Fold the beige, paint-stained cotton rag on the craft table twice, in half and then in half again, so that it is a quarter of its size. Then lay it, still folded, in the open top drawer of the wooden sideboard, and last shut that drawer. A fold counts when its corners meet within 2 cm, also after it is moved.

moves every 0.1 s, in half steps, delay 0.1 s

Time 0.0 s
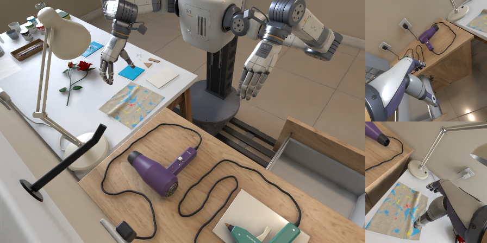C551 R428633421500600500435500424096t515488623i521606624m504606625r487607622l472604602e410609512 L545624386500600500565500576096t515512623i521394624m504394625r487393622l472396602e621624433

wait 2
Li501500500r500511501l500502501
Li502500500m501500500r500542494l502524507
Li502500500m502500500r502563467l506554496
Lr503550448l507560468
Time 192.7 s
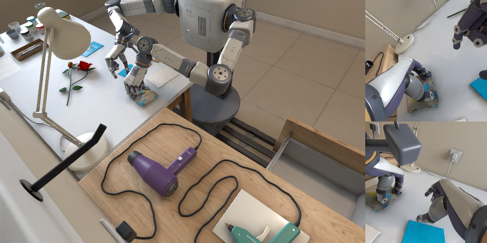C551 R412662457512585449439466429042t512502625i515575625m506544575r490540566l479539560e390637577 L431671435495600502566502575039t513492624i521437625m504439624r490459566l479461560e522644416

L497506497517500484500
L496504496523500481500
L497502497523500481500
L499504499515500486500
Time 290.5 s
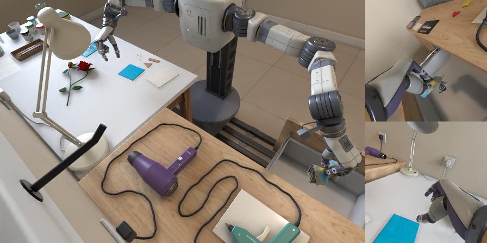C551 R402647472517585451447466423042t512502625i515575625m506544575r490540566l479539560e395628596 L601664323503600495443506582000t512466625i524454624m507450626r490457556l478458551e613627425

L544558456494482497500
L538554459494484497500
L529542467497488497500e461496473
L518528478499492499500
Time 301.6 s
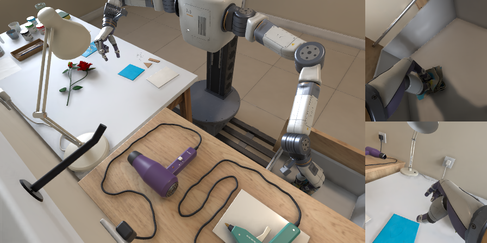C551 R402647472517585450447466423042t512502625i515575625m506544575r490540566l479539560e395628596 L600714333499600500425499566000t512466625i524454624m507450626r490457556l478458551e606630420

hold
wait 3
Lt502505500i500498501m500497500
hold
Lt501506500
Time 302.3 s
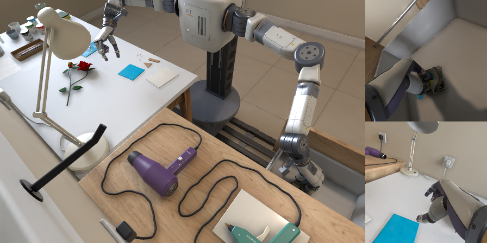C551 R402647472517585450447466423042t512502625i515575625m506544575r490540566l479539560e395628596 L600715333500600500424500566000t512467625i524454624m507449625r490457556l478458551e606630420

Lt501506500i500498501m500497500
hold
Li500498501
Lm500497500
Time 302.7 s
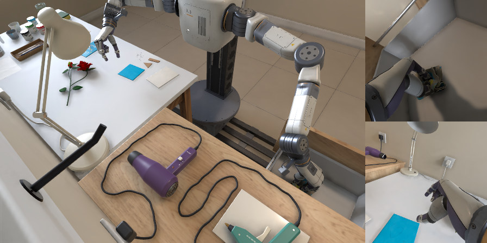C551 R402647472517585450447466423042t512502625i515575625m506544575r490540566l479539560e395628596 L600715333500600500424500566006t513471624i523452625m507447624r490457556l478458551e606630420

Li500498501
hold
Lm499497500
Li500498501
Lm499497500
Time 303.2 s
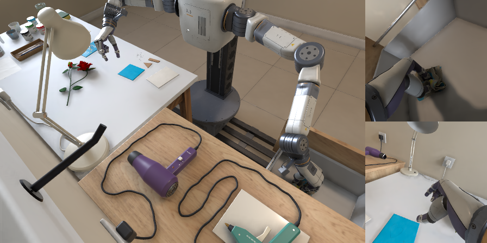C551 R402647472517585450447466423042t512502625i515575625m506544575r490540566l479539560e395628596 L599715333500600500424500566009t513472624i523451625m507444624r490457556l478458551e606630420

Lm499496501
Lm499496501
Lt500501501m499496501
Lt500503501m499496501
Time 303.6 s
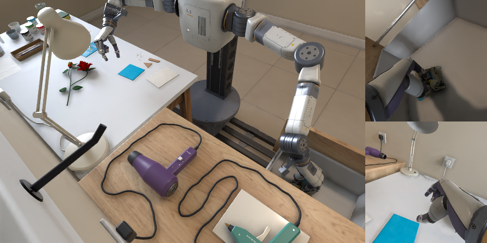C551 R402647472517585450447466423042t512502625i515575625m506544575r490540566l479539560e395628596 L599715333500600500425500566011t513472624i523452625m505440624r490457556l478458551e606630420

Lt499510501m499496501
hold
Lt499510501
Lt499510500
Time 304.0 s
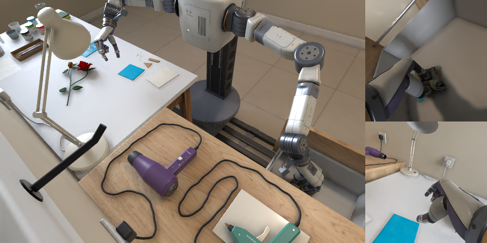C551 R402647472517585450447466423042t512502625i515575625m506544575r490540566l479539560e395628596 L599715333500600500424500566017t512476624i523451625m504437625r490457556l478458551e606630420

Lt499509500
hold
hold
hold
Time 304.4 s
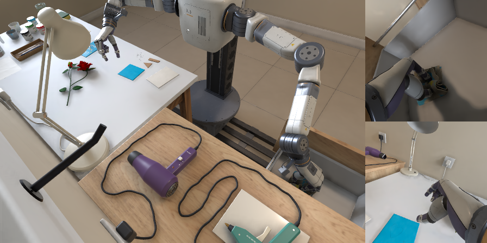C551 R402647472517585450447466423042t512502625i515575625m506544575r490540566l479539560e395628596 L599715333500600500424500566025t511484624i523451625m504437625r490457556l478458551e606630420

hold
L500504503493500504500
L500504503487500507500
L501504501490500507500
Li500498501
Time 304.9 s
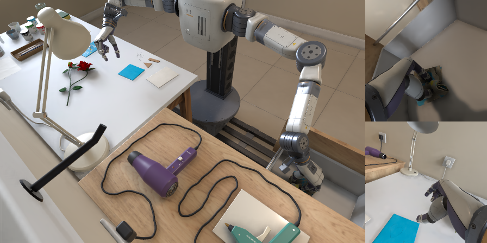C551 R402647472517585450447466423042t512502625i515575625m506544575r490540566l479539560e395628596 L599715333497600495424501565026t510485624i523451625m504437625r490457556l478458551e608630422

hold
Li500498501
Lt501503500i500498501
Lt500507500i500498501
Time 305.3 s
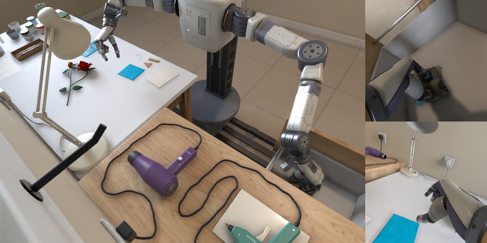C551 R402647472517585450447466423042t512502625i515575625m506544575r490540566l479539560e395628596 L599715333496600494424501565027t510485624i523449626m504437625r490457556l478458551e609630423

hold
Li499498501
Lt500504500
hold
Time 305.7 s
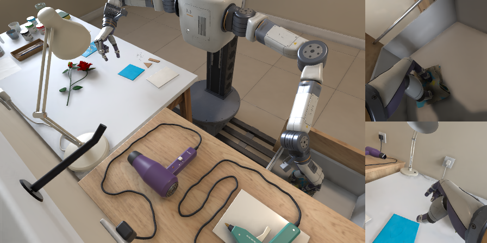C551 R402647472517585450447466423042t512502625i515575625m506544575r490540566l479539560e395628596 L599715333496600494424501565032t510490624i522448626m504437625r490457556l478458551e609630423

Li499498501
hold
Li499498501
hold
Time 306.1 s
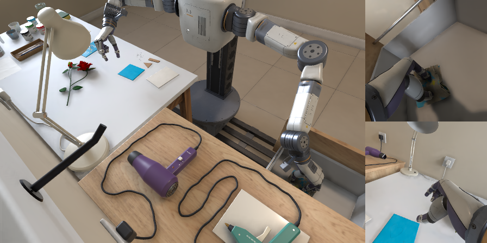C551 R402647472517585450447466423042t512502625i515575625m506544575r490540566l479539560e395628596 L599715333496600494424501565034t510491624i521447626m504437625r490457556l478458551e609630423

hold
Li500498501
hold
hold
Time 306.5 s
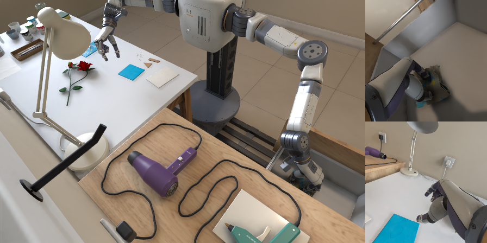C551 R402647472517585450447466423042t512502625i515575625m506544575r490540566l479539560e395628596 L599715333496600494424501565035t510491624i521446627m504437625r490457556l478458551e609630423

hold
L500502500
L500498500
L500494500
L500486500
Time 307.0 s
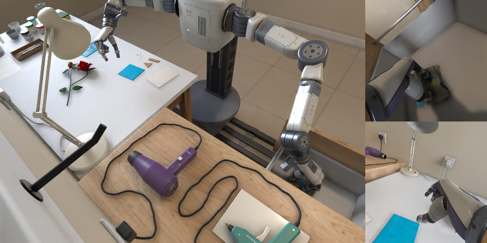C551 R402647472517585451447466423042t512502625i515575625m506544575r490540566l479539560e395628596 L599714333496600494424501565036t510492624i520446627m504436625r490457556l478458551e609630423

L497472500503500497500m500499500
L494462500506500495500
L487456504509500495500
L483456508507500496500
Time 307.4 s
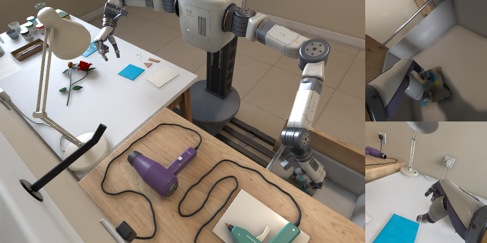C551 R402647472517585451447466423042t512502625i515575625m506544575r490540566l479539560e395628596 L599708333498600497424501565037t510493624i520446627m504435625r490457556l478458551e610629423

L481466509506500497500
L486478511
L490490507
hold
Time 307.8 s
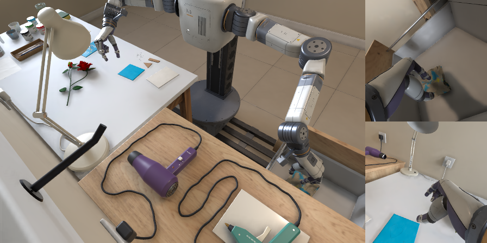C551 R402647472517585451447466423042t512502625i515575625m506544575r490540566l479539560e395628596 L595701336500600500424500566037t510493624i520446627m504435625r490457556l478458551e611628424

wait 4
R499500501 L499500501 B500501500
R496500504 L496500504 B500502500
R494500505 L494502505 B500504500
R491500508 L493502507 B500506500
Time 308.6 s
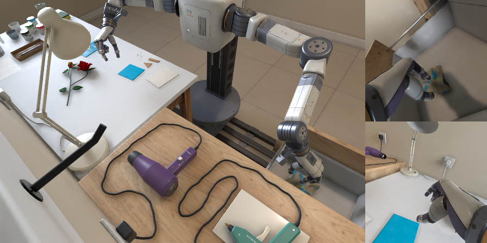C551 R402647472517585451447466423042t512502625i515575625m506544575r490540566l479539560e395628596 L595701336500600500424500565037t510493624i520446627m504435625r490457556l478458551e612628424

R490500510 L490500510 B500507500
R487500510 L488500511 B500508500
R484500512 L484500512 B500510500
R483500516 L483500514 B500511500
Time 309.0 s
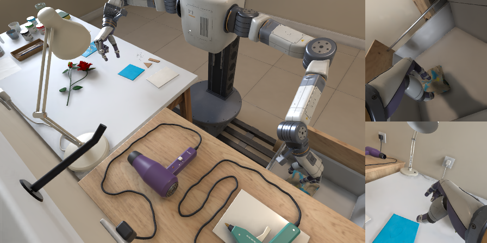C551 R402647472517585450447466423042t512502625i515575625m506544575r490540566l479539560e398628597 L595701336500600500424500565037t510493624i520446627m504435625r490457556l478458551e614628422

R483500516 L481502518 B500512500
R481500518 L480500519 B500513500
R477500519 L477500519 B500515500
R475500520 L477500519 B500516500
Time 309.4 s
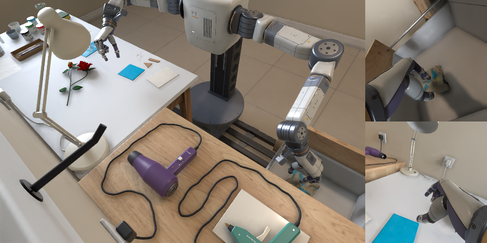C551 R402647472517585450447466423042t512502625i515575625m506544575r490540566l479539560e404628597 L595701336500600500424500565037t510493624i520446627m504435625r490457556l478458551e619628420

R477500522 L475502520 B500516500
R477498522 L477500522 B500516500
R474500522 L475500523 B500517500
R474500522 L474500522 B500517500
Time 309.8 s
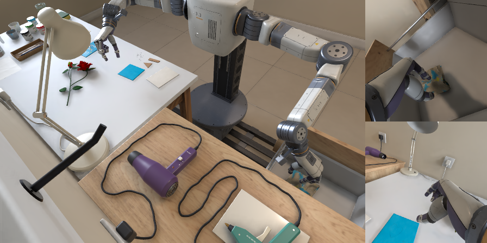C551 R402647472517585450447466423042t512502625i515575625m506544575r490540566l479539560e411627597 L595701336500600500424500565037t510493624i520446627m504435625r490457556l478458551e625628416

R475500520 L474502522 B500517500
R474500522 L474500522 B500516500
R475500523 L474498522 B500516500
R477500522 L475500520 B500516500
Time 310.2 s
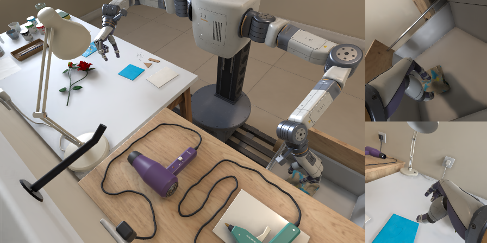C551 R402647472517585450447466423042t512502625i515575625m506544575r490540566l479539560e419627596 L595702336500600500424500565037t510493624i520446627m504435625r490457556l478458551e630628411

R475500520 L478500521 B500515500
R478500518 L478500521 B500514500
R480500519 L478500518 B500514500
R481500518 L480500516e497498497 B500513500
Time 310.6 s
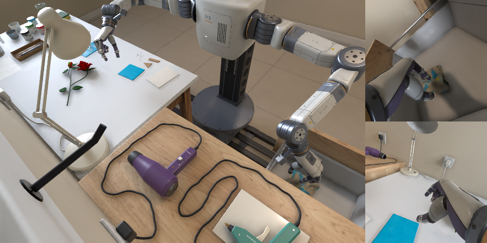C551 R402647472517585451447466423042t512502625i515575625m506544575r490540566l479539560e426627594 L595701336500600500424500565037t510493624i520446627m504435625r490457556l478458551e635628406

R483500516 L484502515e497496497 B500512500
R484500512 L485500514e499496499 B500510500
R487502512 L486498511e497498497 B500509500
R488502511 L487500510e499500499 B500507500
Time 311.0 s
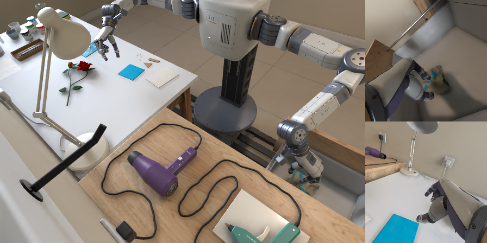C551 R402647472517585450447466423042t512502625i515575625m506544575r490540566l479539560e431626593 L595702336500600500424500565037t510493624i520446627m504435625r490457556l478458551e638627402

R491500508 L491500508e499500499 B500506500
R494500505 L494500505e500498500 B500504500
R496500504 L496500504e500498500 B500503500
Le501500499
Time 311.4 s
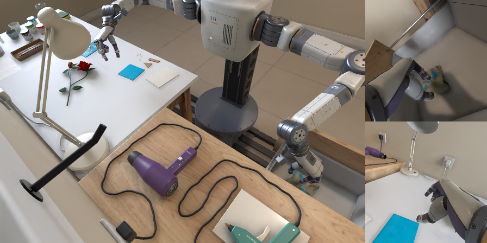C551 R402647472517585450447466423042t512502625i515575625m506544575r490540566l479539560e434626592 L595702336500600500424500565037t510493624i520446627m504435625r490457556l478458551e639627400

hold
hold
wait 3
R500502500 L500502500
Re501488501 Le497488497
